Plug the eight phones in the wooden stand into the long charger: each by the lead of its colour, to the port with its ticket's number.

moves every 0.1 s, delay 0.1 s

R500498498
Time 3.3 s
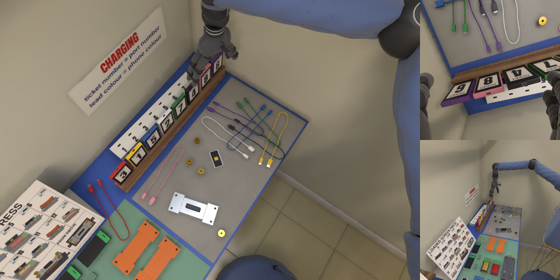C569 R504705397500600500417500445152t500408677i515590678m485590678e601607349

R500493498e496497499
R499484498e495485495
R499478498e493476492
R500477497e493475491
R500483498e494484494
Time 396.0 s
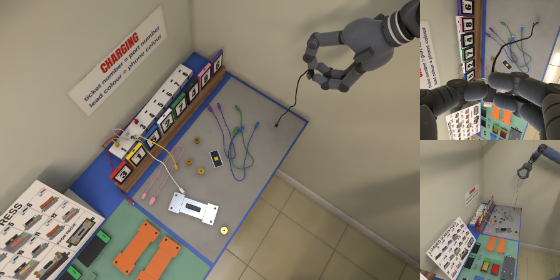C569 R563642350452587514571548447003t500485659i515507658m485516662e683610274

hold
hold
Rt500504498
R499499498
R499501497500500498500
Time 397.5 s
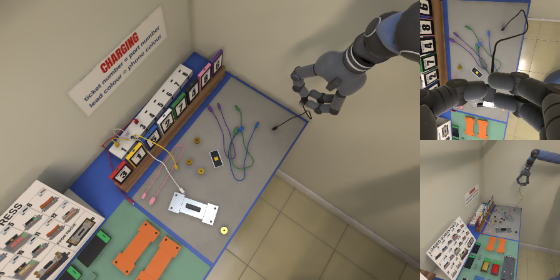C569 R563665340482598507580519443003t500485660i515507658m485515661e669593272

R483534471498502491500e473479499
R484535470498502492500e474486503
R483534470497501494500e478499512
R482535472497501496500
R481536473498501497500
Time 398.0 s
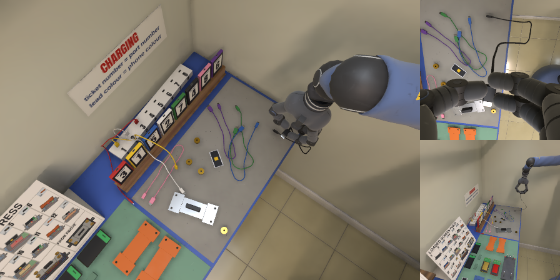C569 R554684325496600503580505441003t500485660i515507658m485515661e658588275

R480536471499501498500
R479535470499501499500
R479535470499501499500
R480535472498502499500
R481538473498502499500
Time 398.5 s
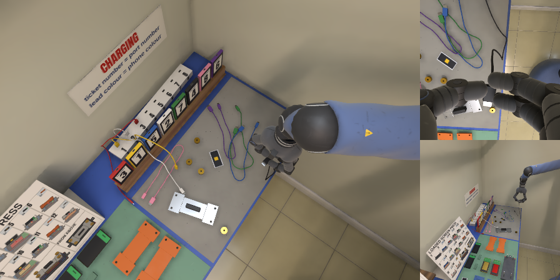C569 R544704310499600501579501438003t500485660i515507658m485515661e650596285

R481539475499502499500
R482541477500502500500
R484543480500503500500
R485544482500504501500
R485544482500503501500e477528521
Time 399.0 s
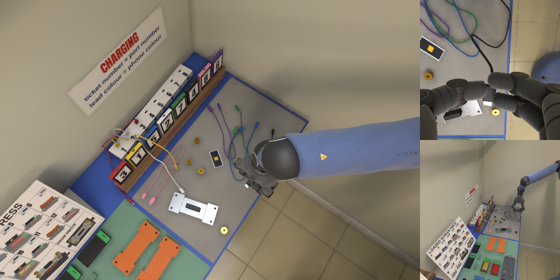C569 R534728299501600500575500434003t500485660i515507658m485515661e638607296

R485542483500503501500e476527519
R487540485500503500500e475525517
R489537486500503500500
R489533488500503501500
R490531490500503501500
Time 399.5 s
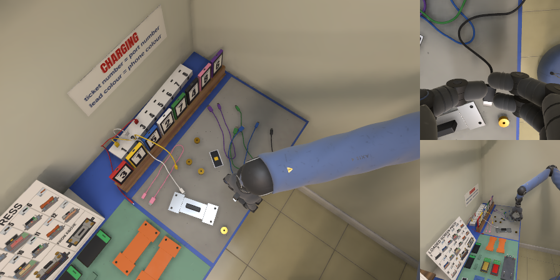C569 R527750291501600500572499430003t500485660i515507658m485515661e625619304

R491528492501503501500
R493524493501502500500
R495520494500501500500
R497516495
R499511496t500505497m500493497
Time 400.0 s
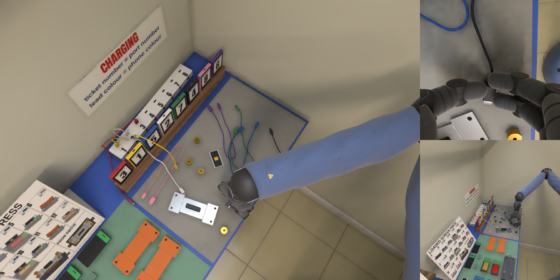C569 R523763288501600500569499428003t500485660i515507658m485515661e617626308

R500506498
R501503499
R501503499
hold
hold
R499501499t500504497
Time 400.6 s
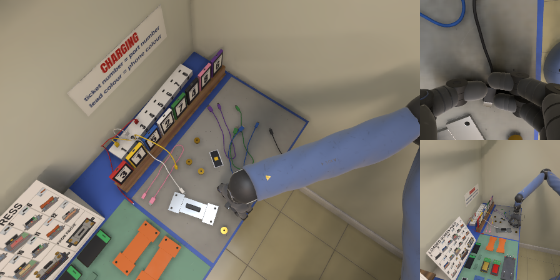C569 R523765288500600500569500428004t500485659i515507658m485515661e616627308

R498500499t500502499m500497499
Rt500499500m500500501
Rt500498500i500502500m500502500
Rt500496500i500504500m500503500
R500501499500499500500t500495500i500505500m500504500
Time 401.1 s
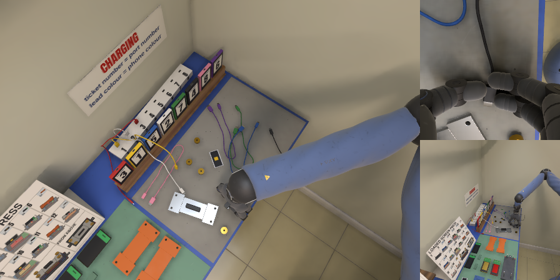C569 R522765288500600500569500428007t500483659i515507657m485517661e616627308

R500502499500498500500i500511502m500505500
Ri500513503m500503499
R501500498i500513504m500501499
R501500498t500501500i500512505m500499500
Ri500503502m500497500
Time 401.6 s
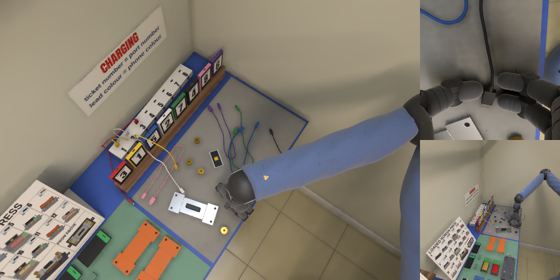C569 R522766288500600500571500429019t500480659i515521660m485521660e615627309

Ri500498500
Rt500502499i500499499m500499499
Rt500503498i500497499m500499499
hold
R500496499500502500500t500502499
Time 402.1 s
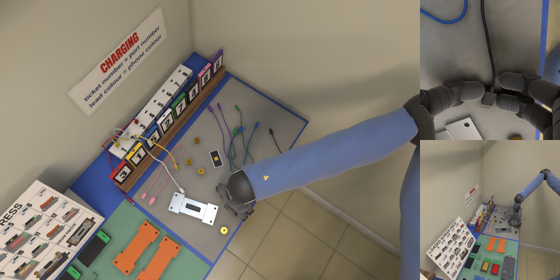C569 R522766288500600500571500429014t500483657i515519659m485518659e615627309

R500493499500504500500
R500492499
R500493499t500499500e503503501
Rt500500501
Rt500497502i500500501m500500501
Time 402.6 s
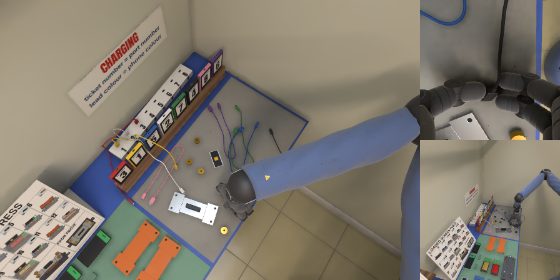C569 R522763288500600500568500427013t500483657i515519659m485518659e616628309

hold
hold
Rt500499500
hold
R502499500
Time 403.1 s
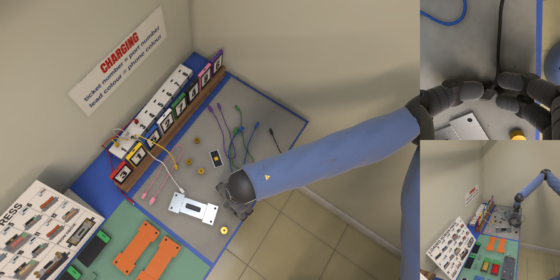C569 R522763288500600500568500427016t500480659i515519660m485518660e616628309

R503499500
hold
hold
hold
hold
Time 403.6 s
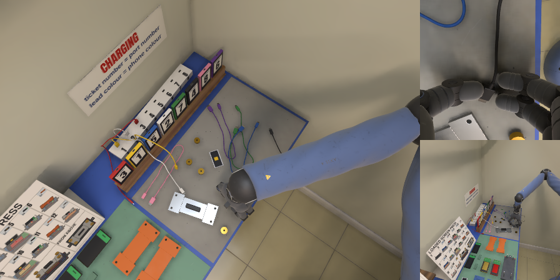C569 R522764288500600500568499427016t500480659i515519660m485518660e617627308

Rt500502500i500498500m500498500
Rt500501499i500499499m500499499
Rt500501500i500499500m500499500
Rt500501500i500499500m500499500
Rt500502499i500498499m500498499
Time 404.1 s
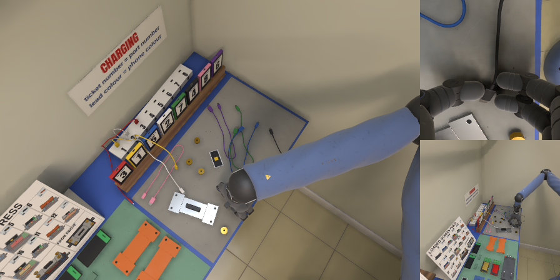C569 R522764288500600500568499427013t500482658i515517660m485517660e617627308

Rt500500501i500499500m500499500
Rt500501500
Rt500502499i500498499m500498499
Rt500500499i500500501m500500501
Rt500500501i500499500
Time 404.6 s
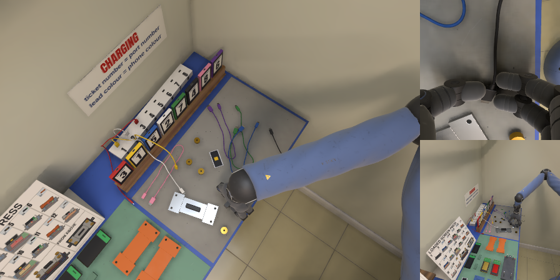C569 R522764288500600500568499427010t500483658i515516660m485515659e617627308

R500500499m500500501
R500502499t500500501
R501502499
R501502499
R501501499
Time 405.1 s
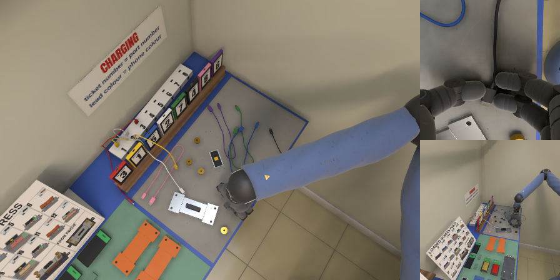C569 R522765288500600500568499427010t500483659i515516660m485516660e616628309

R501501499
R501501499
Rm500500499
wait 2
R500499499500501500500i500495500
R500500499500502500500
